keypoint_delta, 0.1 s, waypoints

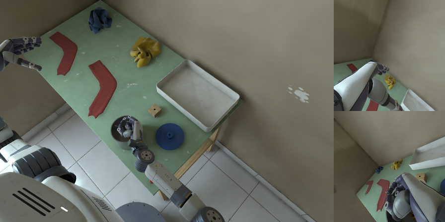R -249 896 424, -86 24 45, 47 0 88, 0, tips 17 37 105, 19 52 108, 7 45 63, -10 42 56, -22 42 51. L -466 560 532, 84 48 25, 23 10 -97, 96, tips 15 12 123, 21 -106 124, 4 -106 125, -13 -107 122, -28 -104 102. Camera 1064, -4 88 47, 100 5 0

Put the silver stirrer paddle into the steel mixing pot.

R499507499t502508497i501492495m500500500r500500500l501499501 L500500500
